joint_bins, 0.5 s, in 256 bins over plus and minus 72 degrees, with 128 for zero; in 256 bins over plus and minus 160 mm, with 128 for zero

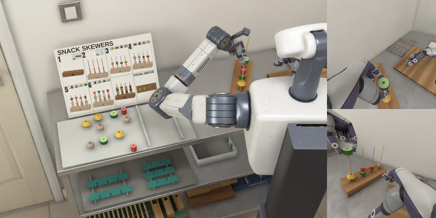R joints 74 56 -85 115 -117 36 -124, 536 -93 153, -3 48 -88, 94 32 14, 96, tips 15 -12 123, 21 106 124, 4 106 125, -13 107 122, -28 104 102. L joints 48 34 -35 113 57 -79 51, 551 77 216, -9 -49 -87, -98 19 0, 17, tips 14 -25 124, 15 -68 126, 6 -45 64, -10 -42 57, -22 -41 52. Torso joints 730. Base. Camera -840 372 1261, 72 3 -69, 2 -100 -1

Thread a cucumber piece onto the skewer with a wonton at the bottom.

128 128 128 128 128 128 128 255 128 128 128 128 128 128 128 128 128 128 128 128 128 128 128 127 128 128 128 128 129 128 5 129 128 128 128 128 128 128 128 128 128 128 128 128 128 128 128 128 128 128
